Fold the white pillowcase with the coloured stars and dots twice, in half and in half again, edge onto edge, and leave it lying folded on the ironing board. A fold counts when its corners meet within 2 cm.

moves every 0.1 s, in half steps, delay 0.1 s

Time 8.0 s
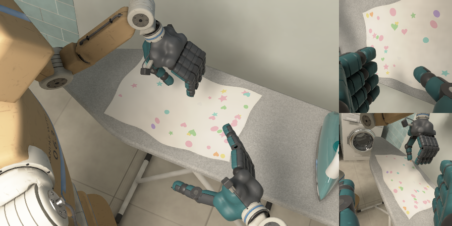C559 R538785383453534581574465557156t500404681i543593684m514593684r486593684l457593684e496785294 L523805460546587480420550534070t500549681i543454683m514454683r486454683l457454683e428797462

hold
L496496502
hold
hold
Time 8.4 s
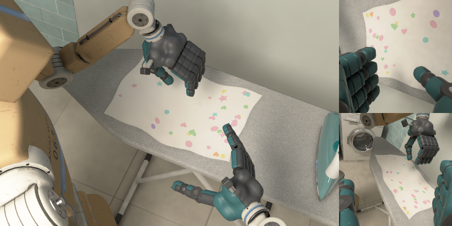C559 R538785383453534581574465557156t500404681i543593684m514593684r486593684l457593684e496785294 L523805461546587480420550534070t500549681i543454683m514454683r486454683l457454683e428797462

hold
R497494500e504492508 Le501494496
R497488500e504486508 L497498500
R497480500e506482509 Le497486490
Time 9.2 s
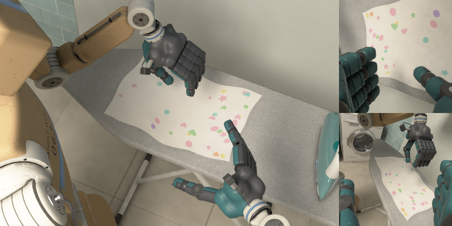C559 R538779383453534581574465557156t500404681i543593684m514593684r486593684l457593684e496778294 L523805460546587480420550534070t500549681i543454683m514454683r486454683l457454683e425792458

R496458502e504460508 Le489468484
R497456500e507458508 Le489466484
R497456500e507458508 Le489466484
R497456500e507458508 Le491464486
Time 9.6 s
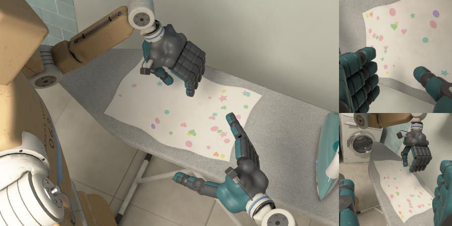C559 R538770383453534581574465557156t500404681i543593684m514593684r486593684l457593684e496769294 L523805460546587480420550534070t500549681i543454683m514454683r486454683l457454683e421785455

R496456502e504458508 Le492464487
R496460502e504460508 Le494464488
R496464502e504464508 Le494468491
R497468500e507470508 L494496501e498474493
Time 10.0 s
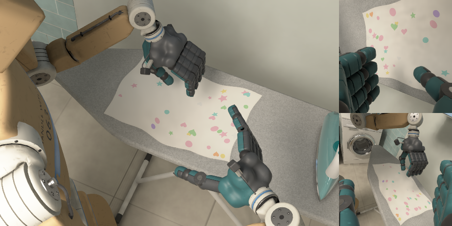C559 R538762383453534581574465557156t500404681i543593684m514593684r486593684l457593684e496761294 L523805460546587480420550534070t500549681i543454683m514454683r486454683l457454683e419778452

R497474500e507476508 Le501478496
R497480500e507482508
R497486500e505488506 L499494502
hold
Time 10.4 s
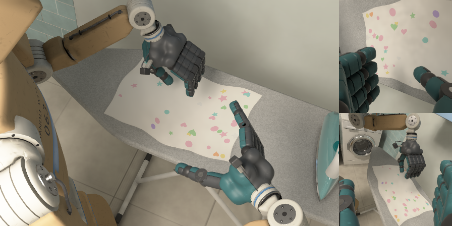C559 R538758383453534581574465557156t500404681i543593684m514593684r486593684l457593684e496757294 L523805461546587480420550534070t500549681i543454683m514454683r486454683l457454683e418774450

L497496500
hold
hold
R494496501 L503514500506500512500
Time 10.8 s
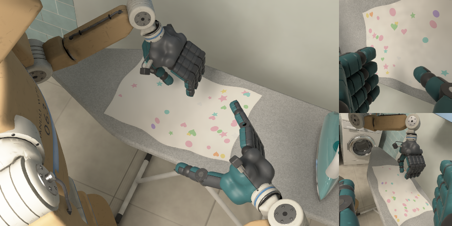C559 R538758383453534581574465557156t500404681i543593684m514593684r486593684l457593684e496757294 L523805461546587480420550534070t500549681i543454683m514454683r486454683l457454683e418774450

L511532498511500526500
L518538496514500531500
L515538496514500531500
L512538497514500531500
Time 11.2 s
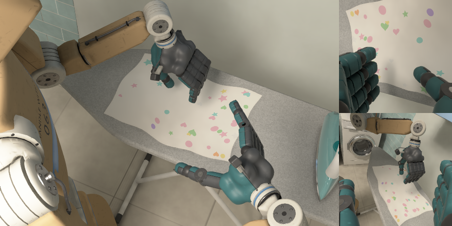C559 R538758383453534581574465557156t500404681i543593684m514593684r486593684l457593684e496757294 L526813460529595487413532537070t500549681i543454683m514454683r486454683l457454683e428772447

L511538498516500529500
L511536496516502529500
L510534497512502527500
L507520498508500516500
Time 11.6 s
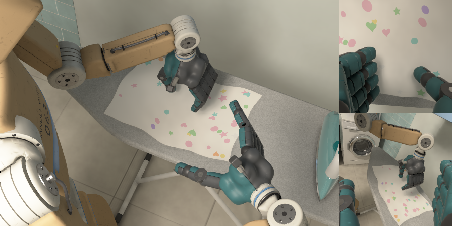C559 R537758383453534581574465557156t500404681i543593684m514593684r486593684l457593684e496757294 L529822459506600497409507540070t500549681i543454683m514454683r486454683l457454683e442767443

hold
hold
hold
hold
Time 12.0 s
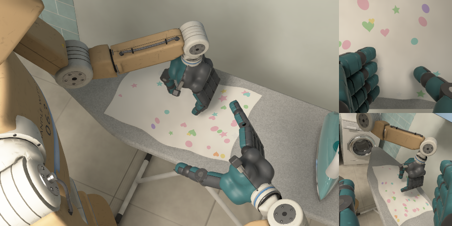C559 R537758383453534581574465557156t500404681i543593684m514593684r486593684l457593684e496757294 L529824459502600499408502540070t500549681i543454683m514454683r486454683l457454683e447764442

hold
L497524500
L497546500
L496542502
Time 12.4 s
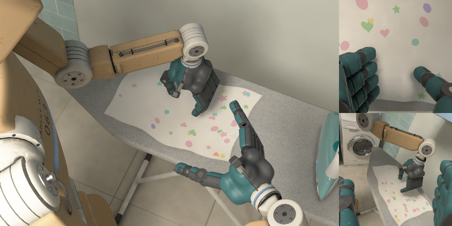C559 R538758382453534581574465557156t500404681i543593684m514593684r486593684l457593684e496757294 L529829459502600499408502540070t500549681i543454683m514454683r486454683l457454683e447765442

L496524502
L496516502
L494516501
R497496500 L497508500
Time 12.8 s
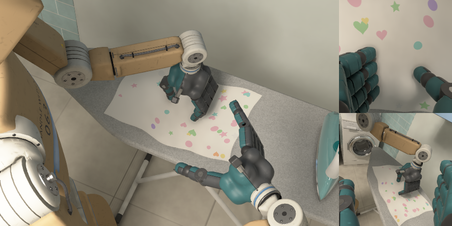C559 R537758382453534581574465557156t500404681i543593684m514593684r486593684l457593684e496757294 L529833459502600499408502540070t500550680i543454683m514454683r486454683l457454683e447764442

hold
hold
hold
L493508502t500497500i500502500m500502500r500502500l500502500
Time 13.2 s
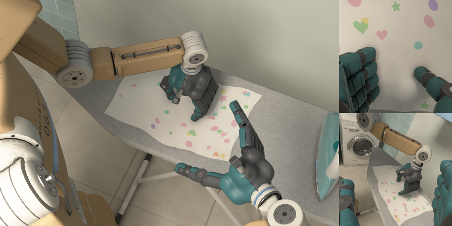C559 R538758382453534581574465557156t500404681i543593684m514593684r486593684l457593684e496757295 L529834459501600500408501540070t500550680i543454683m514454683r486454683l457454683e448764443

L490508503t500494499
L489510504t500485498i500506500m500506500r500506500l500506500
L489508504t500476495i500510499m500510499r500510499l500510499
L489508504t500474495i500512499m500512499r500512499l500512499
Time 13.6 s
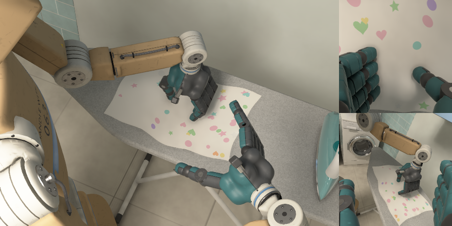C559 R537758382453534581574465557156t500404681i543593684m514593684r486593684l457593684e496757295 L529834460501600499408501540058t500542679i543458683m514458683r486458683l457458683e446765443

L488508503t500477494i500512498m500512498r500512498l500512498
L485506504t500483497i500512499m500512499r500512499l500512499
L484506505t500491499
L484506505t500514506i500499502m500499502r500499502l500499502
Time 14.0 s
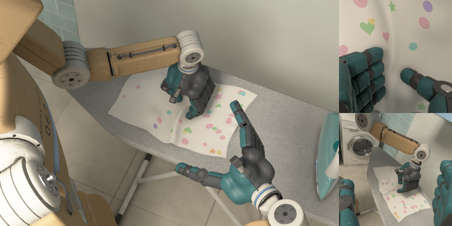C559 R538758382453534581574465557156t500404681i543593684m514593684r486593684l457593684e496757294 L528834460503600499409504540024t500520675i543470682m514470682r486470682l457470682e444766443

L482506507t500514506i500498502m500498502r500498502l500498502
L482506507m500498502r500498502l500498502
L484508505t500507503i500502500m500502500r500502500l500502500
L484508505t500503502i500501500m500501500r500501500l500501500
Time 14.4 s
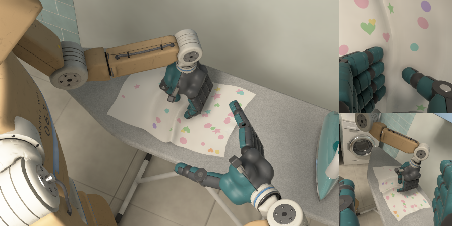C559 R538758382453534581574465557156t500404681i543593684m514593684r486593684l457593684e496757294 L527834460503600499409504540033t500526678i543468684m514468684r486468684l457468684e444766443

L482510507t500498500i500503499m500503499r500503499l500503499
L482510507t500492498i500506498m500506498r500506498l500506498
L481508506t500486496i500509498m500509498r500509498l500509498
L482508507t500483494i500511498m500511498r500511498l500511498
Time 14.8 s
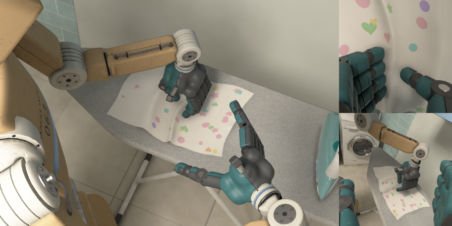C559 R538758382453534581574465558156t500404681i543593684m514593684r486593684l457593684e496757295 L526834461503600499409503540025t500522677i543471683m514471683r486471683l457471683e443767443

L485506506t500485494i500509498m500509498r500509498l500509498
L485506506t500488495i500509498m500509498r500509498l500509498
L484506505t500492498i500507499m500507499r500507499l500507499
L484504505t500493499i500506499m500506499r500506499l500506499
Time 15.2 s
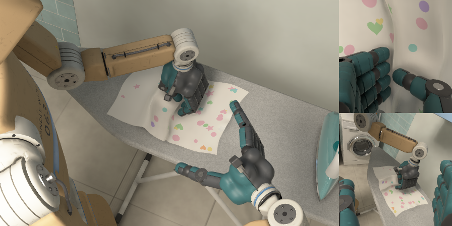C559 R538758382453534581574465557156t500404681i543593684m514593684r486593684l457593684e496757294 L524834462503600499409504540002t500508672i543480681m514480681r486480681l457480681e441767443

L484504505i500506499m500506499r500506499l500506499
Lt500493498i500507499m500507499r500507499l500507499
Lt500494498i500506499m500506499r500506499l500506499
L490506503t500496499
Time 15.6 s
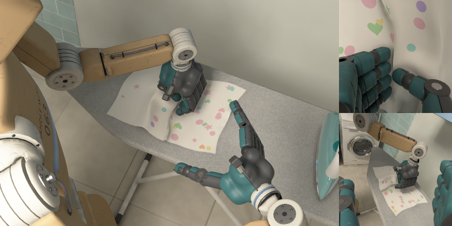C559 R538758382453534581574465557156t500404681i543593684m514593684r486593684l457593684e496757294 L524834462504600499409504540001t500507674i543481682m514481682r486481682l457481682e440768443

Lt500497500i500505499m500505499r500505499l500504499
Lt500499500i500504499m500504499r500504499
L489506504502500504500t500502502i500502500m500502500r500502500l500502500
L488504503t500510504i500499501m500499501r500499501l500499501
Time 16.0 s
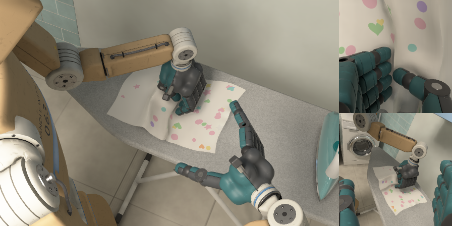C559 R538758382453534581574465557156t500404681i543593684m514593684r486593684l457593684e496757294 L523834462503600499409503540002t500509675i543482682m514482682r486482682l457482682e441768443

L488504503501500506500t500516505i500495501m500495501r500495501l500495501
L488504503501500506500i500497501m500497501r500497501l500497501
L488502503504500505500t500516503i500494501m500493501r500494501l500494501
L488502503t500511502i500498501m500496501r500498501l500497501
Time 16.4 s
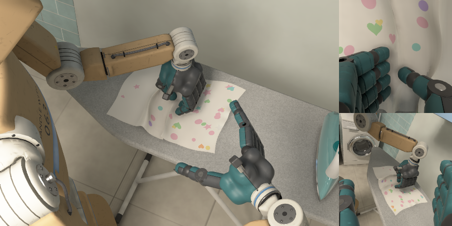C559 R538758383453534581574465557156t500404681i543593684m514593684r486593684l457593684e496757294 L523834462501600499408501540016t500520679i543478683m514478683r486478683l457478683e441767443

L489502504502500504500t500515501i500494500m500491500r500494500l500494500
L490502503t500513501m500492500
Lt500511501m500492500r500496500
L494502501500500503500t500508500
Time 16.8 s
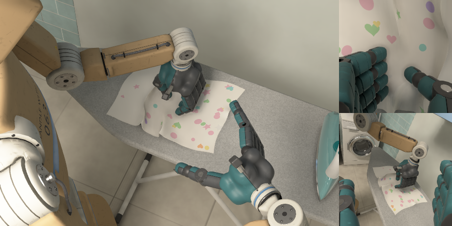C559 R538758383453534581574465557156t500404681i543593684m514593684r486593684l457593684e496757294 L522834463500600501408500540033t500532680i543473683m514473683r486473683l457473683e441767443

Lm500494501
Lm500494501r500498501
Lt500498499m500498500r500500501
Lt500489498i500503500m500502500r500502500l500503500
